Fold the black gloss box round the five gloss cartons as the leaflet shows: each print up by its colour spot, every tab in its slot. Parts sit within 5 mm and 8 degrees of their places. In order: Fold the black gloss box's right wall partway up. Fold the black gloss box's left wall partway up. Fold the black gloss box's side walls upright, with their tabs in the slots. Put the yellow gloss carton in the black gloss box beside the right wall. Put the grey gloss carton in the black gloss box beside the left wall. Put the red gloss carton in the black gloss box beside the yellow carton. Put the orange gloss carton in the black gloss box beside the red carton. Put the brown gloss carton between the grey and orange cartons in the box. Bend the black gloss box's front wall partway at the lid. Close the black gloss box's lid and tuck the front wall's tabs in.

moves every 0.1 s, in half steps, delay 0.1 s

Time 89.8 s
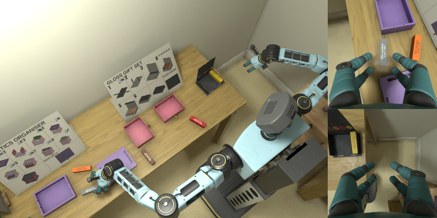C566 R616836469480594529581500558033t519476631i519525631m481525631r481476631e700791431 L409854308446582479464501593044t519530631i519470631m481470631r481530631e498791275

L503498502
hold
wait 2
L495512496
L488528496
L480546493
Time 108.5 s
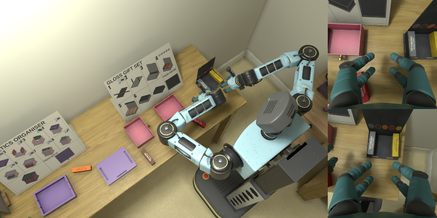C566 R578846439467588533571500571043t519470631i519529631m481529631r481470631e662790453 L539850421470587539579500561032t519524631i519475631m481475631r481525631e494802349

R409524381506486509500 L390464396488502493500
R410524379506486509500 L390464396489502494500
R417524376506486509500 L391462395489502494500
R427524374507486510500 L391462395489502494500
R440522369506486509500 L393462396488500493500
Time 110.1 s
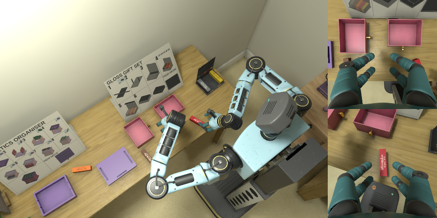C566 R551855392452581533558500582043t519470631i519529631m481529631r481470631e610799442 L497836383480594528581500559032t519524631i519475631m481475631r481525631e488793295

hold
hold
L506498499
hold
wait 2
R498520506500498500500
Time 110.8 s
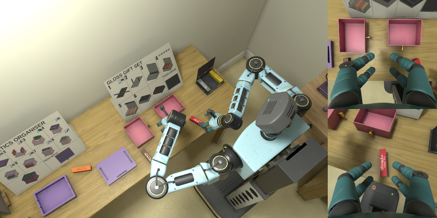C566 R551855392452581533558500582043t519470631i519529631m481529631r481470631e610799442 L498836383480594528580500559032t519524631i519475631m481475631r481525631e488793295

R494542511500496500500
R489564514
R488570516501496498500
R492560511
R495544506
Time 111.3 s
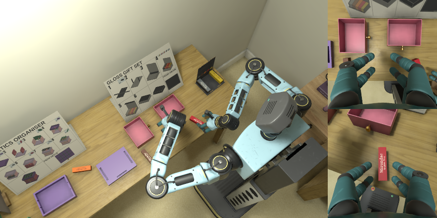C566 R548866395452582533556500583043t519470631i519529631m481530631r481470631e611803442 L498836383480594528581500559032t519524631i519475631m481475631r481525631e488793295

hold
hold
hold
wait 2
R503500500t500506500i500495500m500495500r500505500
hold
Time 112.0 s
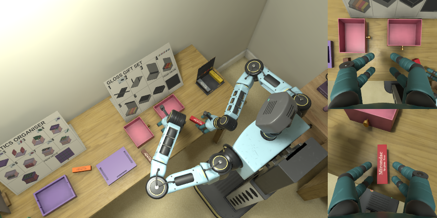C566 R548869395452582532556499583043t519470631i519529631m481529631r481471631e611805442 L498836383480594528581500559032t519524631i519475631m481475631r481525631e488793295

Rt500506500i500495500m500495500r500505500
Rt500506500i500495500m500495500r500505500
Rt500506500i500495500m500495500r500505500
Rt500506500i500495500m500495500r500505500
Rt500506500i500495500m500495500r500505500
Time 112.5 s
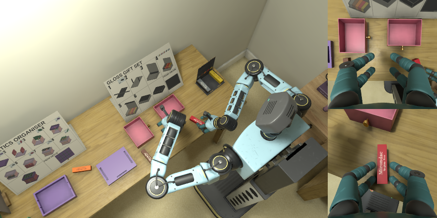C566 R548869395452582532556499583025t519480631i519522631m481522631r481478631e611805442 L498836383480594528581500559032t519524631i519475631m481475631r481525631e488793295

Rt500506500i500495500m500495500r500505500
Rt500506500i500495500m500495500r500505500
Rt500506500i500495500m500500499r500500499
Rt500506500i500495500m500500499r500500499
Rt500506500i500495500
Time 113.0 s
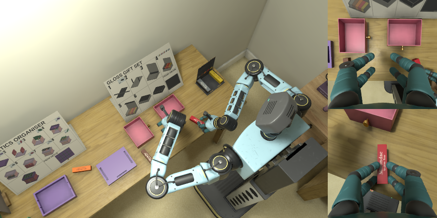C566 R548869395452582532556499583008t519490632i519514631m481519631r481481631e611805442 L498836383480594528581500559032t519524631i519475631m481475631r481525631e488793295

Rt500505500i500495500
Ri500495500m500500501r500500501
Ri500495500m500501500r500499500
Ri500495500m500501500r500499500
R502490501t500504498i500495498m500494498r500506498
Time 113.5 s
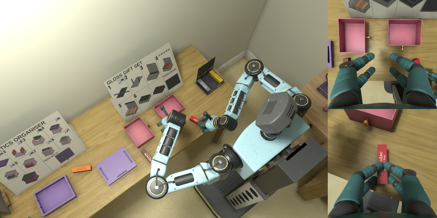C566 R548869395452582532556499583000t519495632i519509632m481520631r481480631e611805442 L498836383480594528581500559032t519524631i519475631m481475631r481525631e488793295

R503474500t500512494i500485492m500483494r500517494
R503452502t500501499i500496499m500498500r500502500
R507428508499502502500t500509496i500486494m500488496r500512496
R517424530500504500500t500518490i500473484m500475488r500525488
R531436563500508500500t500524484i500466475m500466480r500534480
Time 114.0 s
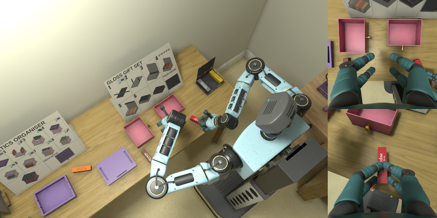C566 R548861396452582532556500583000t519496631i519507631m481518631r481482631e613800444 L498836383480594528581500559032t519524631i519475631m481475631r481525631e488793295

R544454592500514500500t500523485i500466475m500467481r500533481
R549468611500516500500e607466550
R553478619500518500500e617468544
R555484620500518500500 Le499496502
R557492622500518500500
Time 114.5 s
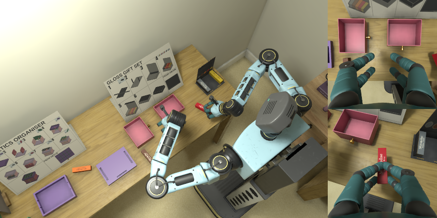C566 R557853415455582536563501578000t519497630i519507631m481517630r481483630e633793453 L498836383480594528581500559032t519524631i519475631m481475631r481525631e488793295

R558498623500518500500
R560504624502518501500
R558510623502518501500
R558516620500518500500
R557520617500518500500
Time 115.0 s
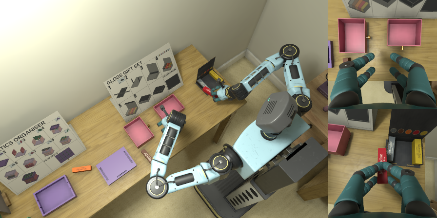C566 R568854439459582541572501570000t519497630i519507631m481517630r481483630e657792454 L498836383480594528581500559032t519524631i519475631m481475631r481525631e488792295

R551522603500516500500
R542518581503512500500
R528512553503508500500
hold
hold
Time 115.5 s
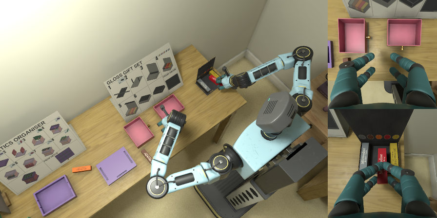C566 R576857457463582544578501563000t519497630i519507631m481517630r481483630e669793452 L498836383480594528581500559032t519524631i519475631m481475631r481525631e488792295

R503500502
hold
hold
R496504505500502500500
R493510510500504500500
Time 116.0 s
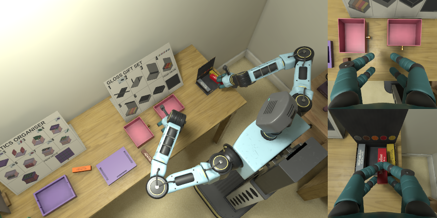C566 R576858458464582545578500562000t519497630i519507631m481517630r481483630e669793452 L498836383479594528581500559032t519524631i519475631m481475631r481525631e488792295

R493520510
R495526506
R499530502
R502530501
R506528502
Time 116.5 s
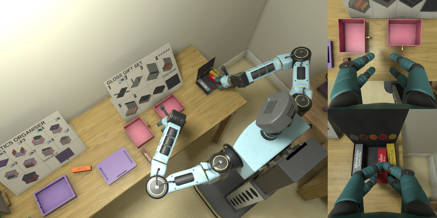C566 R575863459465582545579500561000t519497630i519507631m481517630r481483630e666795452 L498836383480594528581500559032t519524631i519475631m481475631r481525631e488792295

R508524503
R509518504
R508516503
R506514502e500502500
R503514502e496496502
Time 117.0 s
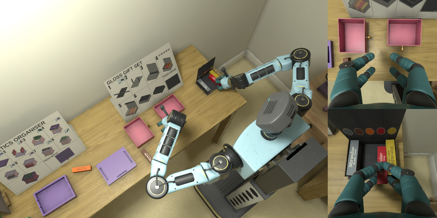C566 R576867460464582545579500561000t519497630i519507631m481517630r481483630e667797452 L498836383480594528581500559032t519524631i519475631m481475631r481525631e488792295

Re496496502
hold
hold
R501500498
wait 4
R501500498
hold
hold
Rt500518488i500470479m500471484r500529484
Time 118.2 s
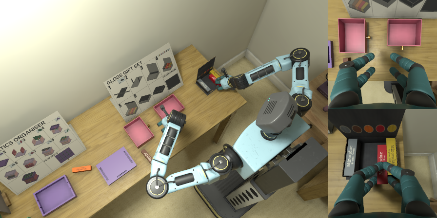C566 R576868460464582546579500561000t519497630i519507631m481517630r481483630e666797452 L498836383480594528581500559032t519524631i519475631m481475631r481525631e488792295

R501500498t500503496i500487491m500484493r500516493
Rt500485501i500510499m500501500r500499500
Rt499484501i500519501m500508501r500492501
Rt500483502i500518502m500508501r500492501
Rm500507501r500493501
Rt500495500m500503500r500497500
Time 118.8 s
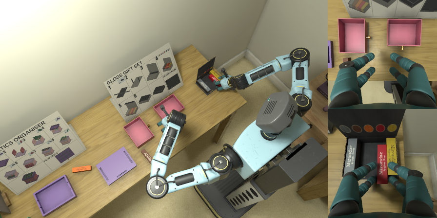C566 R576868460465582545579500561029t519477632i519522631m481524631r481476631e666797452 L498836383480594528581500559032t519524631i519475631m481475631r481525631e488792295

Rr500499500
Rm500499500r500501500
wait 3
R511498488
R519498477500498500500
R524496471
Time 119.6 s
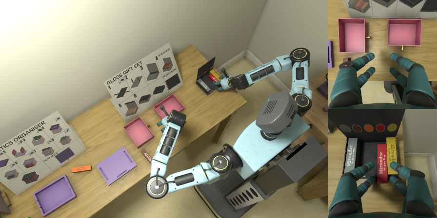C566 R577868459464582545579500561032t519476631i519524631m481524631r481475631e667797452 L498836383480594528581500559032t519524631i519475631m481475631r481525631e488792295

R523494469
R507494470
R490496470
R477500473 L500500500
R471504479
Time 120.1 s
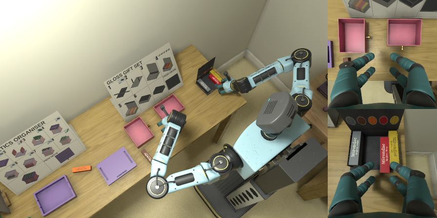C566 R578868453464582545579500562032t519476631i519524631m481524631r481475631e667797452 L498836383479594528580500559032t519524631i519475631m481475631r481525631e488792295

R475504494
R477504508
R482502517
R485500521
R486500519
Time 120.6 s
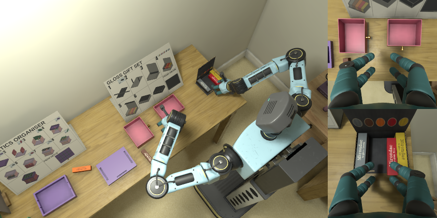C566 R573868454464582545579500562032t519476631i519524631m481524631r481475631e662798453 L498836383480594528581500559032t519524631i519475631m481475631r481525631e488792295

R488498516
R492498511
R495498506
hold
hold
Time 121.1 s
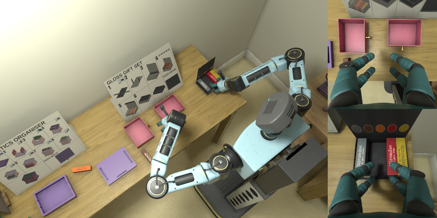C566 R571868457464582545579500562032t519476631i519524631m481524631r481475631e661798453 L498836383480594528581500559032t519524631i519475631m481475631r481525631e488792295

R509496492
R516492482
R516492482
hold
hold
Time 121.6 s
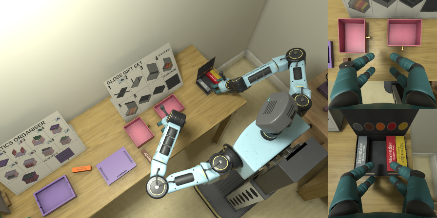C566 R573867455464582545579500562032t519476631i519524631m481524631r481475631e662798453 L498836383480594528581500559032t519524631i519475631m481475631r481525631e488792295

hold
hold
R504490498 L476502485502494501500t500506500i500495500m500495500r500505500
R505480496 L449508472502484504500
R508462499 L415514457504474505500
R513448502498500499500e520474497 L393520446505468506500
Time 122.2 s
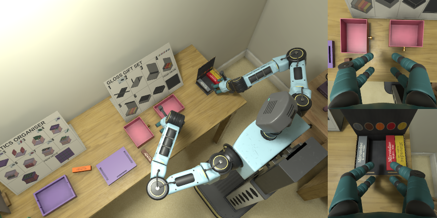C566 R574866454464582545579500562032t519476631i519524631m481524631r481475631e663797453 L493837381478594527578500563041t519529631i519472631m481472631r481529631e490792290

R523440512497500498500e532464494 L378522440507464508500
R535438521495500496500e546466489 L372524438507462508500
R542438531492502494500 L370522436506460509500
R547438537490502493500 L370522436506460509500
R552438541490502493500 L370522436504460511500
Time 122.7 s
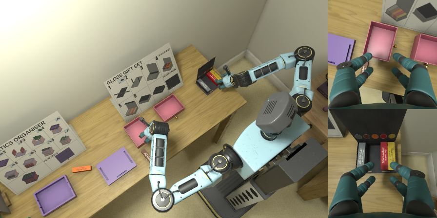C566 R579854458466584543579501562032t519476631i519524631m481524631r481475631e672791450 L469842370467591524560500580043t519530631i519471631m481471631r481530631e495791280

R553438542490502493500 L370522436504460511500
R553438542492502491500 L372522435504460511500
R552438544492502491500 L372520435504460511500
R552438544492502491500 L372520435503460510500
R554440545490502493500 L370520436502460511500
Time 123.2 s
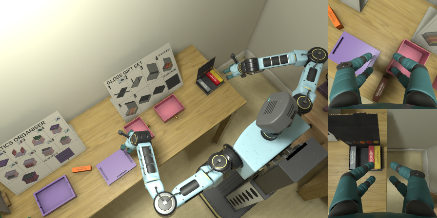C566 R590842466471588538579500561032t519476631i519524631m481524631r481475631e683788445 L442846357457589517536500593043t519530631i519471631m481471631r481530631e496791278

R554440545490502493500 L372520438502460511500
R554438545490502493500 L370520436500460513500
R552440544490502493500 L372520438500460513500
R551440543490502493500 L372522435500460513500
R549446539490502493500 L373522436500460513500
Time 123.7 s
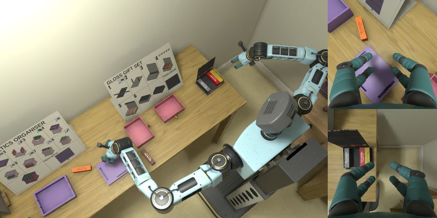C566 R600830475476592532580501560032t519476631i519524631m481524631r481475631e688786442 L416851345448585504510501600043t519530631i519471631m481471631r481530631e492794285

R543452532493502492500 L378522440499462512500e468518571
R534464525 L400518451500468510500
R524474518498502496500 L425510464498476509500
L455502479
L480498490499492504500
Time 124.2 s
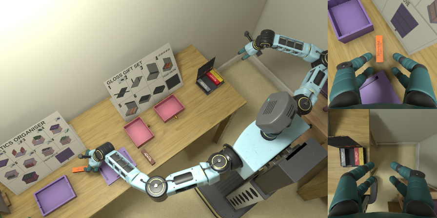C566 R607822481479594528581500559032t519476631i519524631m481524631r481475631e689785441 L395855334444583492487501599043t519530631i519471631m481471631r481530631e488797296

hold
hold
hold
hold
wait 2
L500498500
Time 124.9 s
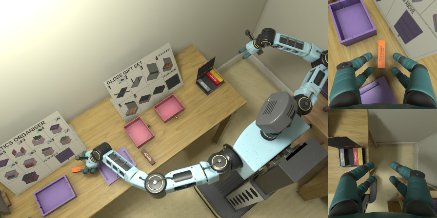C566 R607822481480594528581500559032t519476631i519524631m481524631r481475631e689785441 L393855334443582491485501599043t519530631i519471631m481471631r481530631e487797297

hold
hold
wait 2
L500518497
L494540495
L490562493
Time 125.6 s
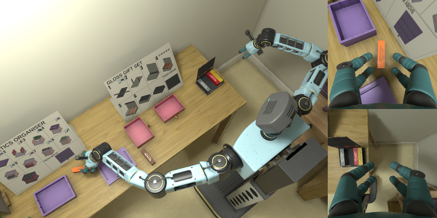C566 R607822481480594528581500559032t519476631i519524631m481524631r481475631e689785441 L392856334443582491485500599043t519530631i519471631m481471631r481530631e487798298

L489568492500502503500
L490558493
L495540494
L500522497
hold
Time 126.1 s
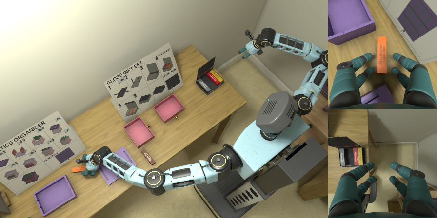C566 R607822481480594528581500559032t519476631i519524631m481524631r481475631e689785441 L390867333443581492486500599043t519530631i519471631m481471631r481530631e487801302

L503502500500500500500
hold
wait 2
Lt500495500i500505500m500505500r500495500
hold
Lt500495500i500505500m500505500r500495500
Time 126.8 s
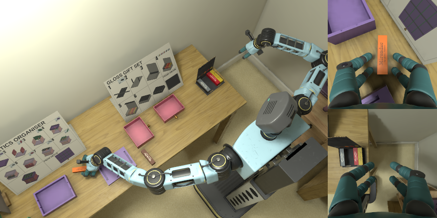C566 R607822481480594528581500559032t519476631i519524631m481524631r481475631e689785441 L390868332443581492486500599039t519527631i519473631m481473631r481528631e487802302

Lt500495500i500505500m500505500r500495500
Lt500495500i500505500m500505500r500495500
Lt500495500i500505500m500505500r500495500
Lt500495500i500505500m500505500r500495500
Lt500496500i500505500m500505500r500495500
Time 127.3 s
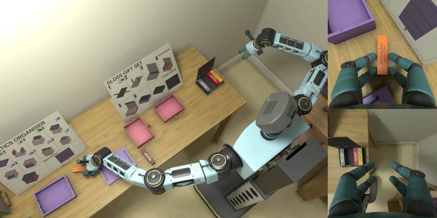C566 R607822481480594528581500559032t519476631i519524631m481524631r481475631e689785441 L390868332443581492486500599024t519520631i519480631m481480631r481520631e487802302

Lt500496500i500505500m500505500r500495500
Lt500496500i500505500m500500499r500501500
Lt500496500i500505500m500500499
Lt500496500i500505500r500500499
Lt500495500i500505500
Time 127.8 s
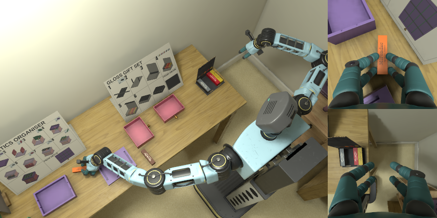C566 R607822481480594528581500559032t519476631i519524631m481524631r481475631e689785441 L390868332443581492486500599010t519513631i519487631m481481631r481520631e487802302

Lt500496500i500505500
Lt500495500i500505500
Lt500495500i500505500m500500501
Lt500497500i500502500m500501500
Lt500496497i500509495m500510497r500491497
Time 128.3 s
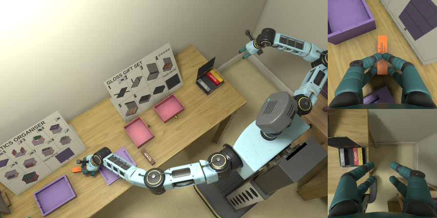C566 R607822481480594528581500559032t519476631i519524631m481524631r481475631e689785441 L390868332443581492486500599000t519506631i519494631m481482631r481519631e487802302

Lt500488493i500520488m500522491r500478492
Lt500481488i500530479m500532483r500468484
Lt500480487i500531477m500533480r500466481
Li500530478m500533481
Lt500481488m500533481
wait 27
L503488500
L503470500
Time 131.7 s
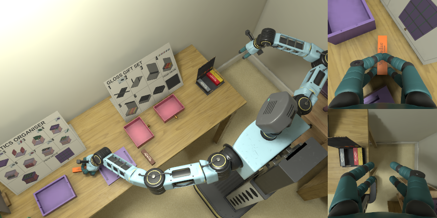C566 R607822481480594528581500559032t519476631i519524631m481524631r481475631e689785441 L390868332443581492486500599000t519505629i519495630m481483630r481517630e487802302

L508446503
L517424508500502500500
L539418521500508500500
L571428538500514500500
L600444554500520500500
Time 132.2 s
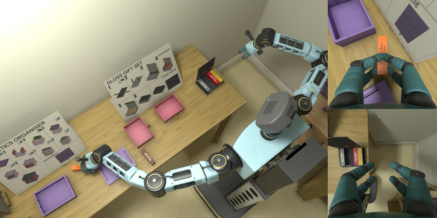C566 R607822481480594528581500559032t519476631i519524631m481524631r481475631e689785441 L393857335442581493488500599000t519505629i519495630m481483630r481517630e488797295

L616456561500522500500
L624466567500524500500
L628472570500524497500
L629476571500526497500
L628480572500526497500
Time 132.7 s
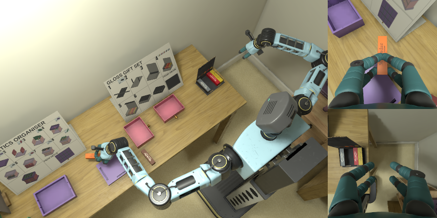C566 R607822481480594528581500559032t519476631i519524631m481524631r481475631e689785441 L416849347441581502503500600000t519505629i519495630m481483630r481517630e493793284

L628486572500526497500
L630490574501526498500
L630496574501526498500
L631498572501526498500
L631502572500526497500
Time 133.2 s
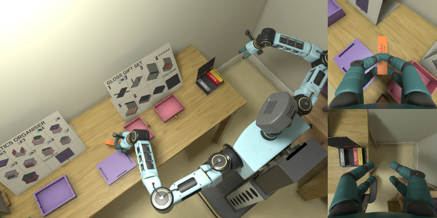C566 R608822481480594528581500559032t519476631i519524631m481524631r481475631e689785441 L441846362442581512521500598000t519505629i519495630m481483630r481517630e493793282

L632502573500526497500
L632500573500526497500
L632500573501526498500e476510549
L631500572500526500500
L631500572500526500500
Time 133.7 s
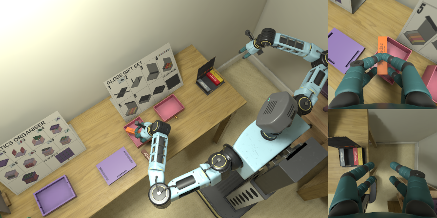C566 R608822481480594528581500559032t519476631i519524631m481524631r481475631e689785441 L467847377446581522538500593000t519505629i519495630m481483630r481517630e490795290

L632500570498528499500
L631500572500528497500
L631500572501526498500
L629500571501526498500e487518612
L628498570501526498500e493516617
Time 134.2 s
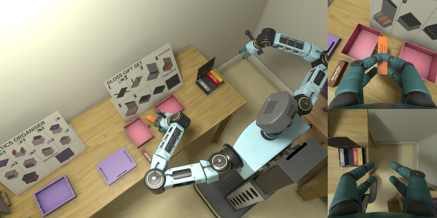C566 R608822481480594528581500559032t519476631i519524631m481524631r481475631e689785441 L493847392451582530554501584000t519505629i519495630m481483630r481517630e485799308

L628498570500526500500e502514626
L626498571500526500500
L628500572500526500500
L628502570501526498500
L626502568501526498500
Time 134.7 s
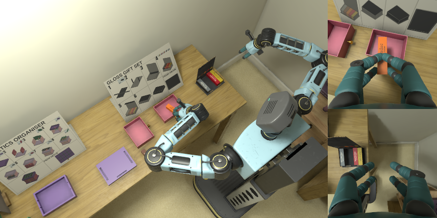C566 R608822481480594528581500558032t519476631i519524631m481524631r481475631e689785441 L518847406456582538567501574000t519505629i519495630m481483630r481517630e488803334

L612500561501524498500
L589498548501520498500
L559498531
L532498514
hold
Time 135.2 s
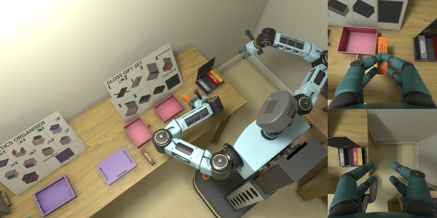C566 R608822481480594528581500559032t519476631i519524631m481524631r481475631e689785441 L537847417462582544577501564000t519505629i519495630m481483630r481517630e495804350

hold
hold
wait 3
L498500496
hold
L498500496
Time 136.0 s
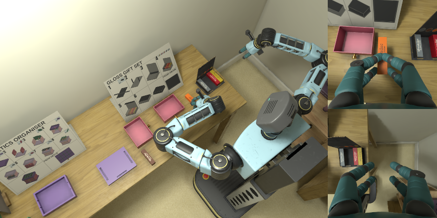C566 R608822481480594528581500559032t519476631i519524631m481524631r481475631e689785441 L538847417463582544577500564000t519505629i519495630m481483630r481517630e495805350

hold
hold
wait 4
B500499500
B500497500
B500496500
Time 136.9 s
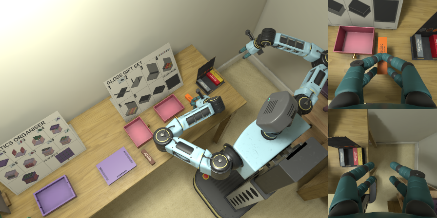C566 R608822481480594528581500559032t519476631i519524631m481524631r481475631e690785441 L538847417463582544577500564000t519505629i519495630m481483630r481517630e495805350

B500495500
R501498498 B500493500
B500492500
B500491500
B500490500
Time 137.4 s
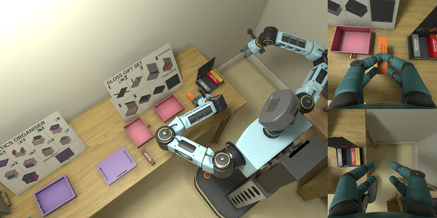C566 R612822484480594528581500559032t519476631i519524631m481524631r481475631e693785443 L542847420463582544577500564000t519505629i519495630m481483630r481517630e498805352

B500490500
B500490500
B500490500
B500490500
B500490500
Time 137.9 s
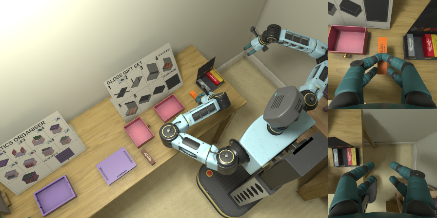C566 R616822487480594528581500559032t519476631i519524631m481524631r481475631e697785447 L546847423463582544577500564000t519505629i519495630m481483630r481517630e503805355

B500491500
B500493500
B500494500
B500495500
B500496500
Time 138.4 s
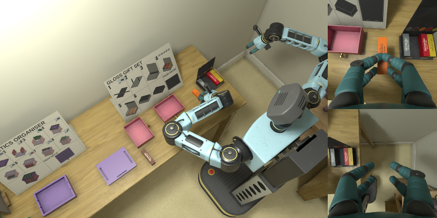C566 R619822489480594528581500559032t519476631i519524631m481524631r481475631e700785449 L549847425463582544577500564000t519505629i519495630m481483630r481517630e506805358

hold
B500497500
B500489500
B500475500
B500462500
